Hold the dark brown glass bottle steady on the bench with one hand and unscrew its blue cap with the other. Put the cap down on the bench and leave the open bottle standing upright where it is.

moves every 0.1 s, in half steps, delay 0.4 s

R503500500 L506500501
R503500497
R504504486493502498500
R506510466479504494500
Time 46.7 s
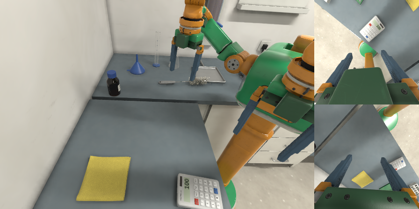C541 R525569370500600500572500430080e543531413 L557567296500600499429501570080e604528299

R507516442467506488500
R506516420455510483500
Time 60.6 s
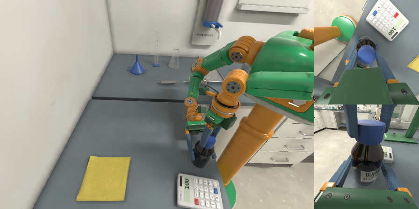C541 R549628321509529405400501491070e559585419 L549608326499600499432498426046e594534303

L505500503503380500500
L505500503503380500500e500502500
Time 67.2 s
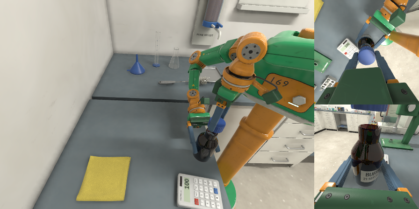C541 R546617322505529404400500494069e557577424 L549587327500600500570500571046e596525306

R396498563501554502500 L506588492501528502500
R398498565501554502500 L508594494500526503500
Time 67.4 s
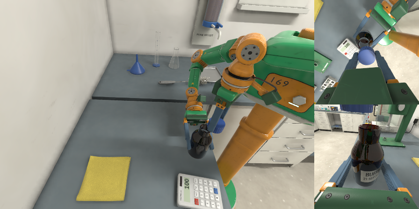C541 R539617326494529404400500506069e562577426 L549589327500600500572500569046e596526305

R400496568500552500500 L506592495498516501500
R403496571500552500500 L503584497
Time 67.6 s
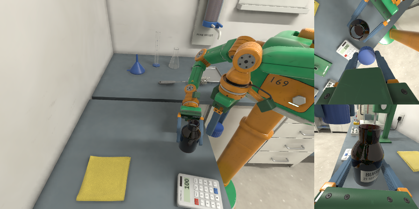C541 R529616332478529407403501523069e567577428 L550596326501600500578499563046e595530303

R405496574500554500500 L503562500
R412496576500554500500 L503540500
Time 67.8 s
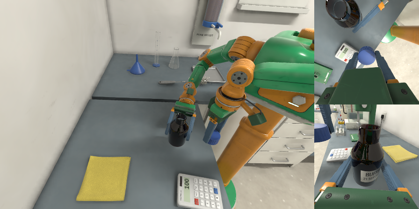C541 R521616337465529411407500537069e569577428 L550603325501600500582499557046e594533302

R419496578500554500500 L504518499
R422496581500552500500e502524480
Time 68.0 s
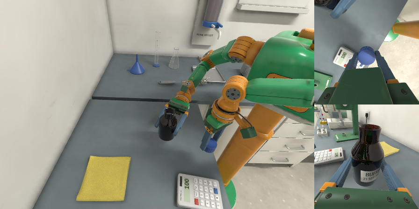C541 R507616346446529421418500557069e572579428 L550616325501600500586499550046e593541302

R422496588500548500500
R425496594501542502500
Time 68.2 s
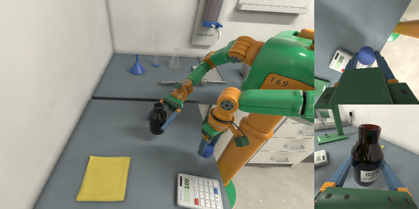C541 R497615354432530433430500572069e573580427 L550622325501600500586500550046e592543302

R430496600501538502500 L503500500
R434496605500538500500
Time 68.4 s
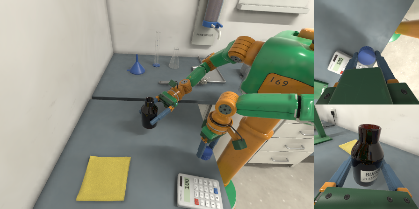C541 R488615362420529447445501584069e573583425 L550623325500600500586500550046e592543302

R439496608500540500500
R443494610501540502500
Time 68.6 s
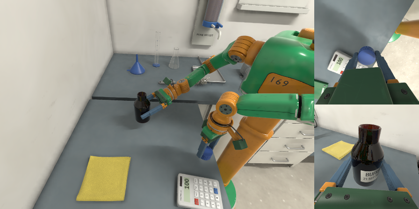C541 R482615369414530458456501590069e573583424 L550623325500600500586500550046e592543302

R447494612503540500500
R450494612502538499500
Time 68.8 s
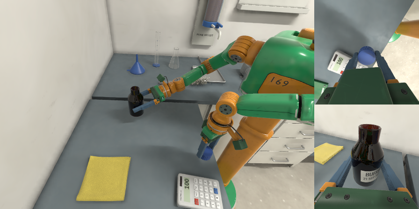C541 R474615380409529470468500595069e571584424 L550623325500600500586500550046e592543302

R449494613500540500500
R446496610501540502500
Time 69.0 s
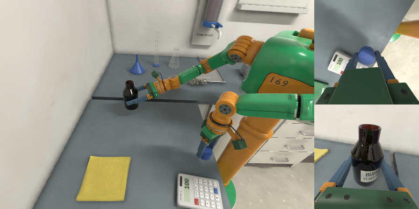C541 R467614391406529482482501598069e569584423 L550623325500600500586500550046e592543302

R441496591501532502500
R434494571500520500500
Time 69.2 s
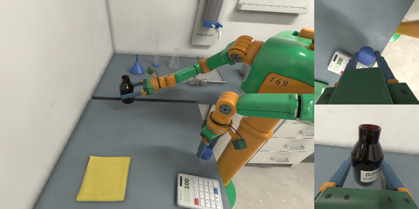C541 R460614405405530499499500600069e564583422 L550623325500600500586500550046e592543302

R443494545500510500500
R460492523
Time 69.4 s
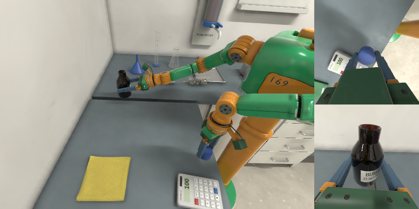C541 R455614414405530508509500600069e561583421 L550623325500600500586500550046e592543302

R482492507
hold
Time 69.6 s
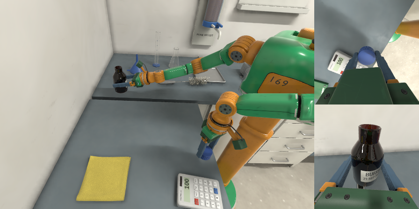C541 R449614425406529520521500598069e555583417 L550623325500600500586500550046e592543302

R507494499
hold
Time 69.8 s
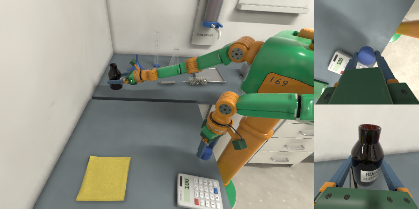C541 R442614430407529523524501597069e547581413 L550623325500600500586500551046e592543302

hold
hold
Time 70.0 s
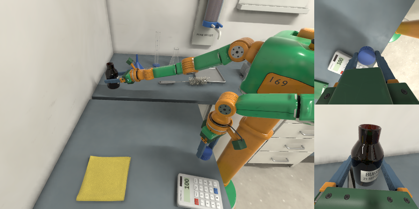C541 R439614431407530524525500597069e543579410 L550623325500600500586500551046e592543302

hold
hold
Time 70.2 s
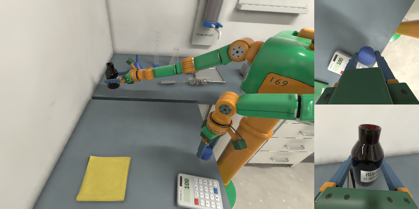C541 R439613431407529524525500597069e543579409 L550623325500600500586500551046e592543302

R510492497
hold
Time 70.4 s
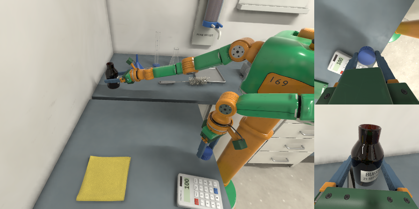C541 R439614431407529524525500597069e543579409 L550623325500600500586500550046e592543302

hold
hold
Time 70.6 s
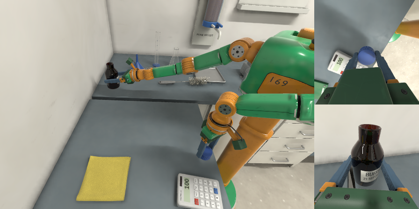C541 R439614431407530524525500597069e543579409 L550623325500600500586500550046e592543302

L504500499
R504506499e496512493 L504508499e500516500
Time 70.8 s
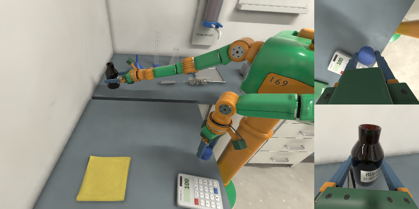C541 R439613431407529524525500597069e544579410 L550623325500600500586500550046e592543302

R506520501e496528493 L504524499e500532500
R507536499e496540493 L506540501e498544504
R506546498e494544487 L504548502e497550505
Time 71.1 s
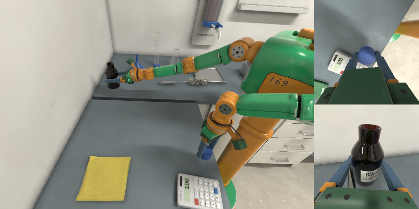C541 R439613431407529524525500597069e544579410 L550623325500600500586500550046e592543302

R504546499e493544488 L503548500e497550505
R504540499e496542495 L504544499e498546504
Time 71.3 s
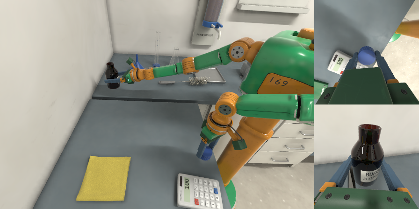C541 R439615431407530524525500597069e544582410 L550625325500600500586500551046e592546302

R507528499e501538510 L504532499e500538503
R507512499e501520510 L504514499e500522503
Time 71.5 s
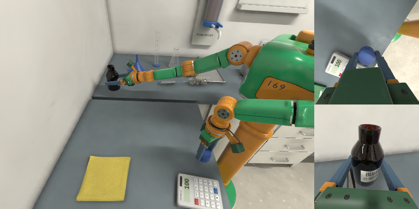C541 R439618431407530524525500597069e544585409 L550628325500600500586500551046e592549302

hold
hold
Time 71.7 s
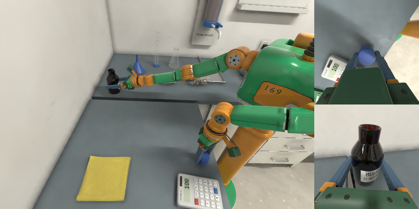C541 R439624431407529524525500597069e543590408 L550634325500600500586500551046e592554302

hold
hold
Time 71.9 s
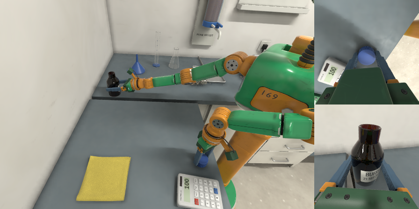C541 R439627431407528524525500597069e544595410 L550637325500600500586500550046e593558301

R503506500499500498514 L503506500500500500518
hold
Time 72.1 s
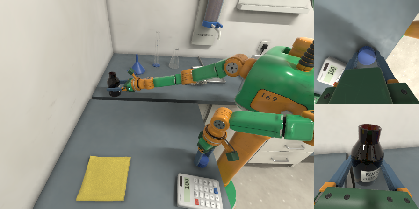C541 R440627431407528524525500597069e544595410 L550637325500600500586500551046e592559302

hold
hold
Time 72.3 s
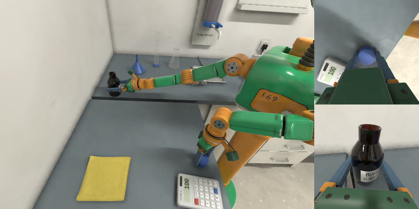C541 R440627431407529524525500597069e543595410 L550637325500600500586500551046e592559302

L506496501
R517488499 L506484501
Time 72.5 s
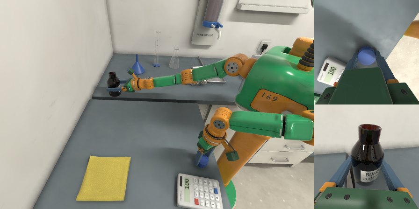C541 R440628431407529524525500597080e543595410 L550638325500600500586500551059e592559302

R529480494500502500500 L504468502
R546470490 L504444502
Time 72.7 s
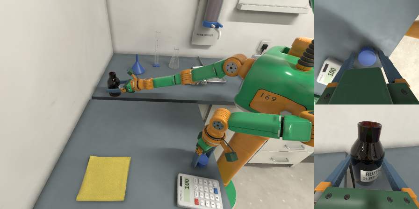C541 R439628431407529524525500597080e544595410 L550638325500600500586500551064e593559301

R562458487 L504422499
R575444484 L504410499
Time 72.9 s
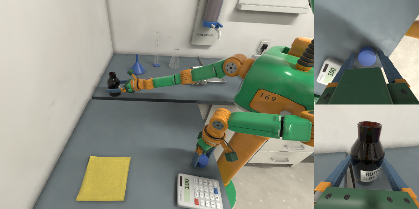C541 R439628431407529524525500597080e545595411 L550638325500600500586500551064e593558301

R577438483500500500500e560482547 L506412501
R570438484 L506430501
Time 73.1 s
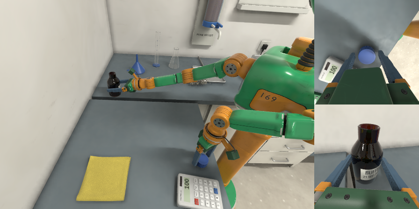C541 R443625430408529524525500597080e550594417 L550633325500600500586500551064e593554301

R559438487 L503452500
R542452491e531492516 L503476500
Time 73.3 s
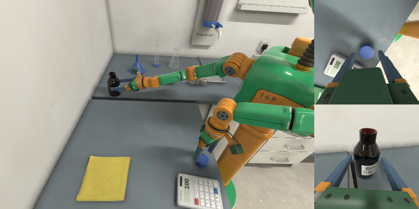C541 R447622429408529524525500597080e553593421 L550627325500600500586500551064e594552301

R529466494e521506503
R514480498501500502500e512510498
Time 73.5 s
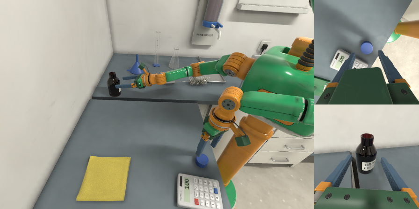C541 R455616427408530524525500597080e560591426 L550617325499600500586500551064e595547301

hold
R503496500
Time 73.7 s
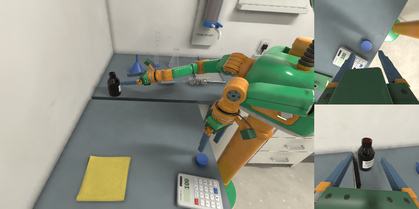C541 R463608425408530524525500597080e567588430 L550611325500600500586500551064e596544301

hold
hold
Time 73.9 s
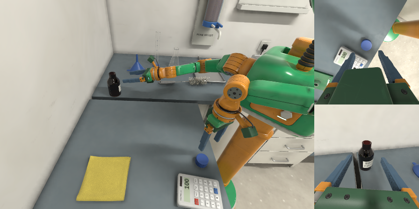C541 R465605424408530524525500597080e568589430 L550610325500600500586500551064e596544301

hold
hold
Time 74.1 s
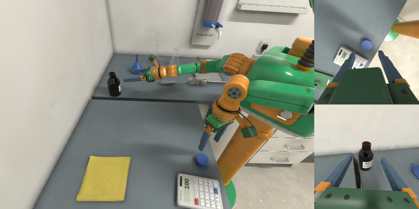C541 R465605424408530524525500597080e568589430 L550611325500600500586500551064e596544301

hold
hold
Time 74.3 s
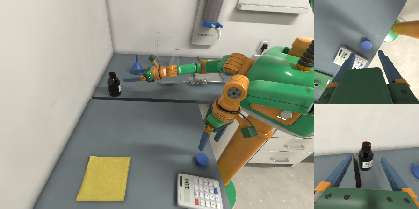C541 R465605424408529524525500597080e568589430 L550611325500600500586500551064e596544301

hold
hold
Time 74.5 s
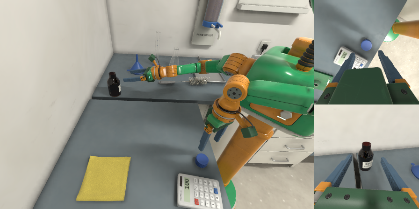C541 R465605424407529524525500597080e568589430 L550611325500600500586500551064e596544301

hold
hold
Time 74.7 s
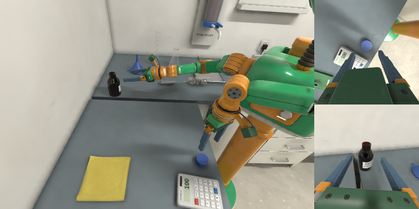C541 R465605424407529524525500597080e568589430 L550611325500600500586500551064e596544301

hold
